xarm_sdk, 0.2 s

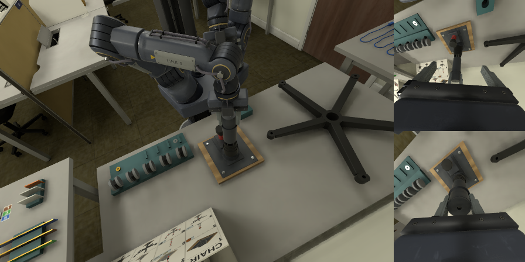R 445 -187 946, 0 0 -100, 66 75 0, 45. L 282 -69 1014, 43 -29 -85, 55 83 0, 110. Base. Camera 737 -421 1426, -56 22 -80, 57 80 -18
right.set_servo_cartesian([445.0, -186.6, 946.1, 179.9, -0.2, 138.4])
right.set_gripper_position(351)
left.set_servo_cartesian([281.9, -69.2, 1013.6, -179.7, 31.6, 146.5])
left.set_gripper_position(848)
base.move(0.0, 0.0, 0.0)

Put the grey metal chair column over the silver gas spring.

right.set_servo_cartesian([445.1, -186.7, 944.5, 179.9, -0.2, 138.3])
right.set_gripper_position(306)
left.set_servo_cartesian([281.7, -69.2, 1013.7, -179.7, 31.6, 146.5])
left.set_gripper_position(846)
base.move(0.1, 0.0, 0.0)
